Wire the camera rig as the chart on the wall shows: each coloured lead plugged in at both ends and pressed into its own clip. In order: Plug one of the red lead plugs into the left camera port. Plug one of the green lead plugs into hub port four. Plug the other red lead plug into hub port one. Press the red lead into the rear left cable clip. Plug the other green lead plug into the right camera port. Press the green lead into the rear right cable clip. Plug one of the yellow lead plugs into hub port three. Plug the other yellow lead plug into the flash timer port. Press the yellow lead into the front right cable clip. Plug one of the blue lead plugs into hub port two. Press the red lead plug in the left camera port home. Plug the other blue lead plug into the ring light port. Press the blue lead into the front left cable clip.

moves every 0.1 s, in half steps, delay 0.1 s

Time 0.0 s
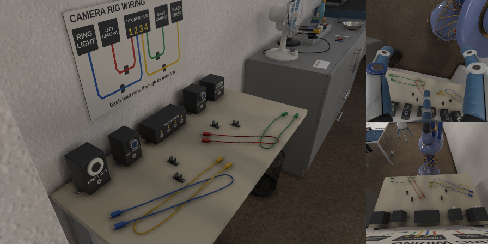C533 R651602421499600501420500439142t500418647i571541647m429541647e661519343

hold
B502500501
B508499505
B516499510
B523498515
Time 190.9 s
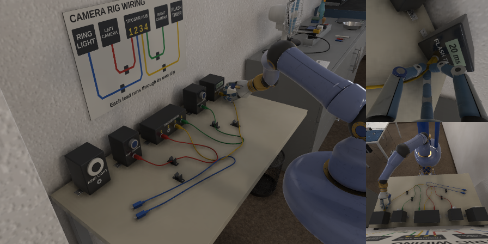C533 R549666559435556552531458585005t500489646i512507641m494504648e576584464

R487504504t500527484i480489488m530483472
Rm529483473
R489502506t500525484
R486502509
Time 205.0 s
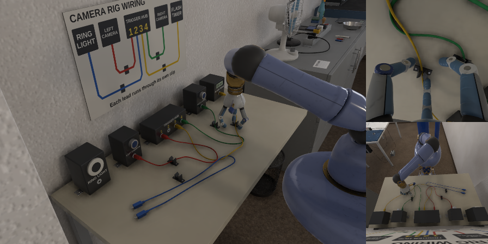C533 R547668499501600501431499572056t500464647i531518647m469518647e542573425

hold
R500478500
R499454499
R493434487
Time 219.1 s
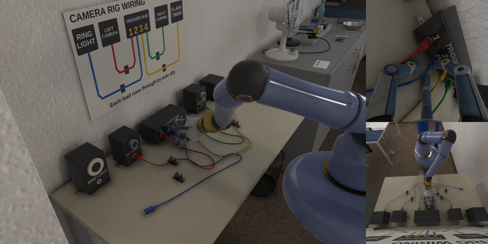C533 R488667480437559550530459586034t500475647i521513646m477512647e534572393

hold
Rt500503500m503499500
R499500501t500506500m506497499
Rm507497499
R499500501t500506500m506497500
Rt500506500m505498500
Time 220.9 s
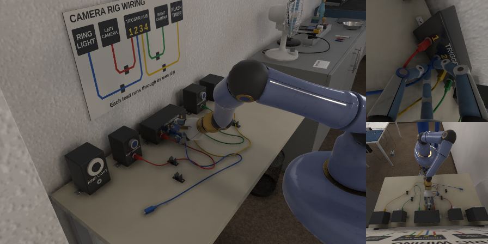C533 R488667480436558551530459586007t500495646i521512646m496503646e534572394

R499500501
R497498503
R493498504
R490500507e500504503
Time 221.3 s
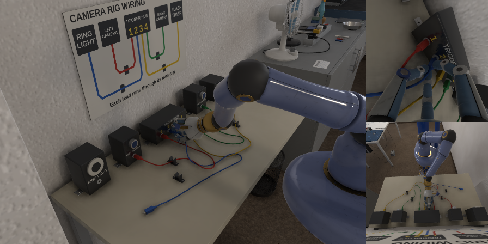C533 R488666480436558551531459586005t500496645i519511646m496504646e534571393

R487502507
R485502510i471483480
R482502513
R480502514
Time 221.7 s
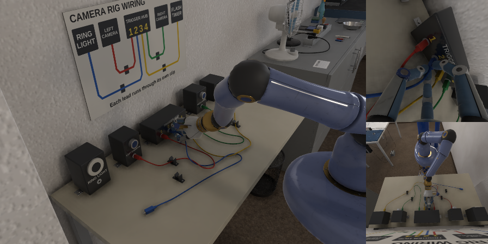C533 R487666480436558551531459586005t500496645i518511646m496504646e535572393

hold
hold
R487502507
R492502503
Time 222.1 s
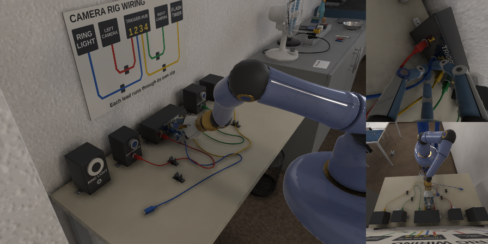C533 R486666481437558551531459586005t500496645i518511645m495504646e535572394

R493502504
R493502504
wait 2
R493504504t500520486i474484482m525484478
Rt500505494i484490491m510493490
Rt500487500i497498499m491504499
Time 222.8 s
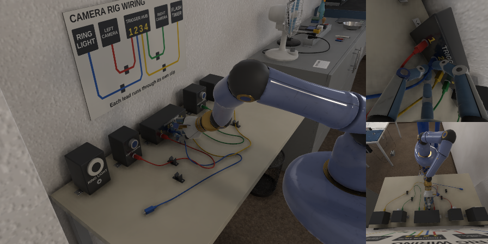C533 R486666481436558551531459586005t500496645i518511646m496504646e534572394

Rt500482501i502501501m484508501
R501506499t500481503i503502502m482512503
R507504493499500499500i504503502
Rt500493500i503502501m492505501
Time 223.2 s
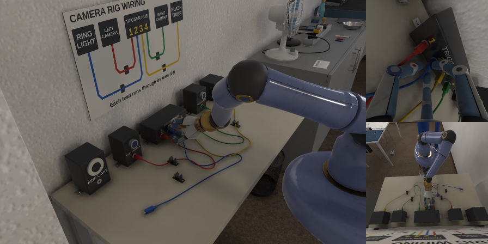C533 R486666481436558551531459586025t500479646i519511646m484509646e534572394

R500502500t500496500
Rt500498500i500499500
Ri499499500
Rt500501501m500500501
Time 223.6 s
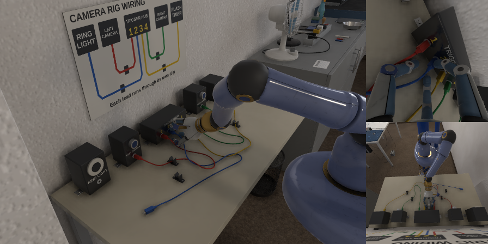C533 R486667480437559550530459586037t500472647i522512647m477514647e534572394

Rt500502500
Rm501499500
R499500501t500506500m505497500
Rt500506500
Rt500506500m505497500
Rt500506500m506497500
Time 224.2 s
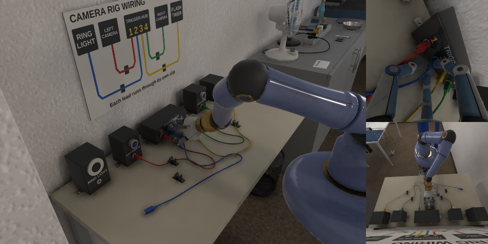C533 R486667480437559550530459586030t500479647i521512647m481511647e534572394

Rt500506500m506497500
Rt500506500m506497500
Rt500506499m506497499
Rt500506499m506497499
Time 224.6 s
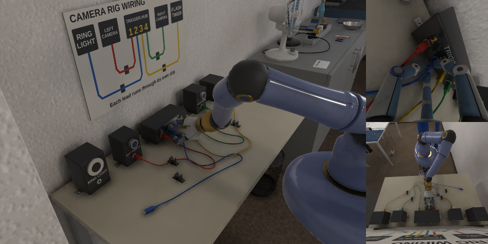C533 R486667480437559550530459586020t500486647i521512647m487508647e534572394

Rt500505500m505497500
Rt500504500m504497500
Rt500504501m504497500
Rt500505500m505497500
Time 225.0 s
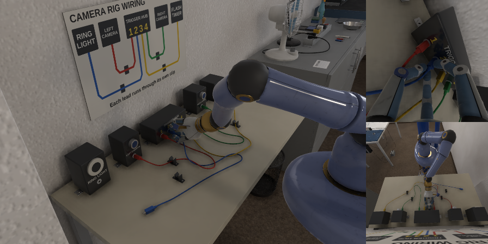C533 R486667480437559550530459586012t500491647i521512647m492504647e534572394

Rt500506500m505497500
Rt500506497i494496498m507496496
R499500501t500515490i481489490m518489486
R497500503t500523484i471483482m528484475
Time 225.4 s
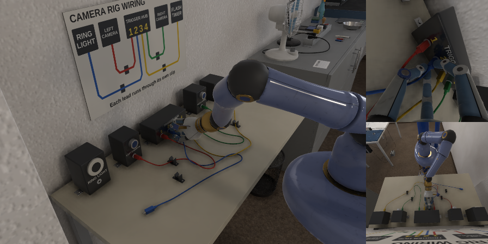C533 R486667480437559550530459586009t500493648i521512647m494504648e534572394

Rt500524484i470482481m529483475
Rt500525483i467481478m530482473
R496502501
R494500503
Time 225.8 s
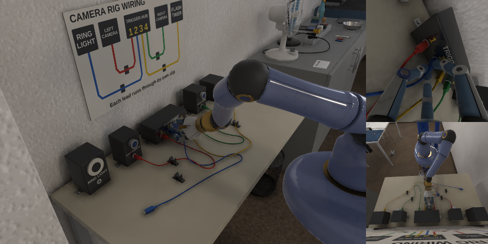C533 R486666481436558551531459586006t500495646i519511646m495504647e534572394

R493500504
R490502507
R486502511
R483502512
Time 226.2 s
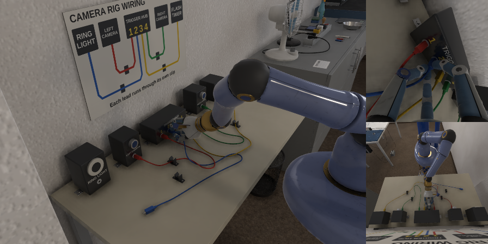C533 R486666481437558551531459586006t500495646i519510646m495503646e535571394

Rm530482473
Ri469483479
R489502506
R494502503e499502499
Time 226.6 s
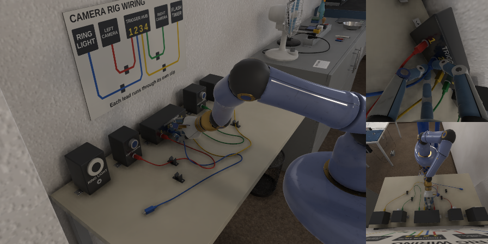C533 R486666481437558551531459586006t500495646i518510646m495503646e535571394

Re497504500
hold
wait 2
Rt500522485i472484481m527484476
Rt500506493i483490490m511493489
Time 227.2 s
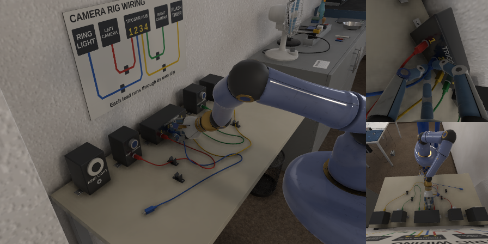C533 R486666481436558551531459586006t500495646i518510646m495503646e534572394

Rt500489499i497498498m492504498
Rt500486500i502502501m485509501
Rt500483502m483512503
Rt500485502i504503502m486510503
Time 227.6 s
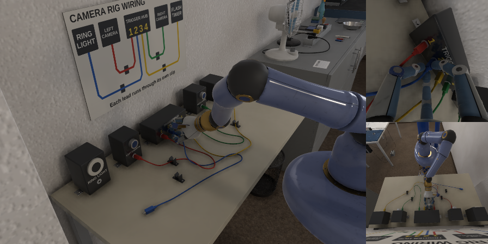C533 R485666481436558551531459586019t500484646i518510646m487507645e534572394

Rt500492501i503502501
Rt500496500i501501500
R510488493
R521466481t500500499i499499500m499500500
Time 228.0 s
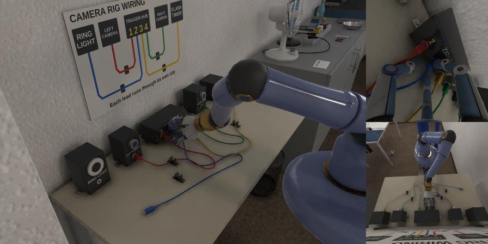C533 R485666481437559550530459586036t500473647i521513647m478514647e534572394

R519444463496500504500t500501500
R502432443487500510500t500503500m501499500e541424476
R471442427478500517500m502498500e542430480
R438464414471500522500m503498500e531454488
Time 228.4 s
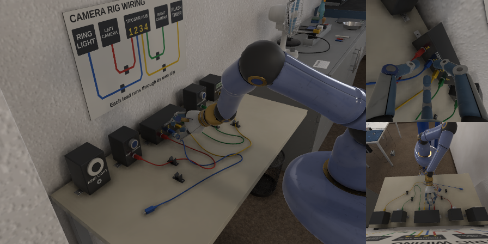C533 R487654472434558547532466588034t500475647i520512647m477513647e540560390

R417488410466500526500t500501500e514480494
R411506410465500527500e497502497
R417518416468498524500e487520496
R428530427475498520500
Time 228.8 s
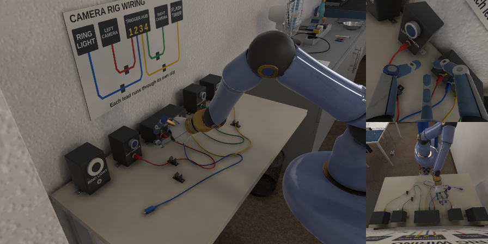C533 R470653453424555534537494593031t500476647i520512647m480512647e543555388

R443538441483498514500
R460540458489500509500
R477532475
R491516489
